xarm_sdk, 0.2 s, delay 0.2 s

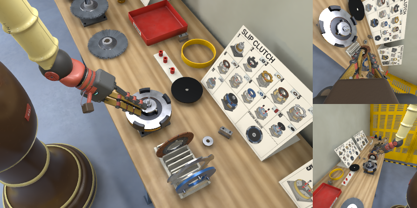R 597 -84 246, 72 -11 -69, 68 -10 73, 16. Base. Camera 609 -535 962, 5 53 -84, 99 -10 0
arm.set_servo_cartesian([597.4, -84.5, 245.7, 133.4, 0.0, 81.5])
arm.set_gripper_position(103)
base.move(0.0, 0.0, 0.0)

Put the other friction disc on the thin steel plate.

arm.set_servo_cartesian([624.1, -100.3, 252.1, 148.1, 0.0, 79.7])
base.move(-0.2, -0.1, 0.0)
